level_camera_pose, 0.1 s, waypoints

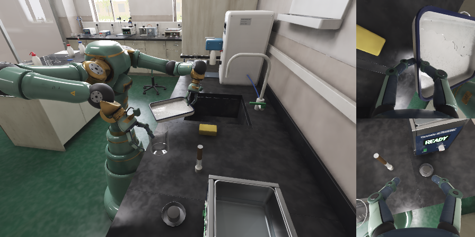R -92 318 367, 65 72 -23, -34 0 -94, 47, tips 0 -29 96, 0 29 97. L 48 390 715, -27 88 -38, -89 -38 -26, 0, tips 0 5 96, 0 -4 96. Camera 1378, -1 55 84, 100 1 0
R477580342565572477466500406047t500500500i500500500 L512597429473588462411462474000t500500500i500500500

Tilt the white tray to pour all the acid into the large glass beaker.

R477580342565572476466500406048t500499500 L512597429473588461412461473000t500472475i500534464
